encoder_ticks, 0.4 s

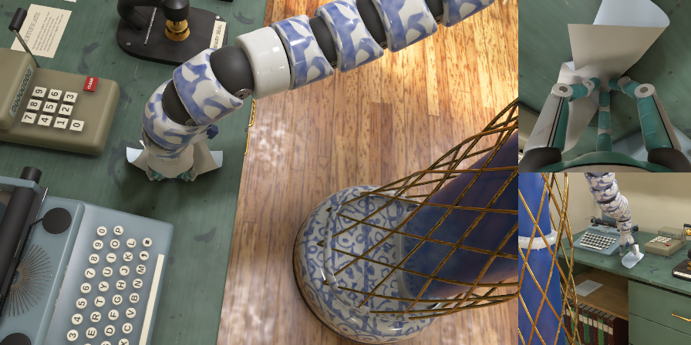R joints -40 12 7 12 4 -29 -69, 696 71 796, 3 -13 -99, -16 98 -14, 14, tips 0 -16 147, 13 8 146, -13 7 146. Torso joints 822. Camera 575 457 1664, -6 -43 -90, -99 -11 12
1598,2188,2130,2180,2093,1718,1264,14,0,-16,147,13,8,146,-13,7,146,822

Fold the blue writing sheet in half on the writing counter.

1597,2189,2130,2179,2092,1719,1264,21,0,-27,146,14,8,147,-13,8,146,822
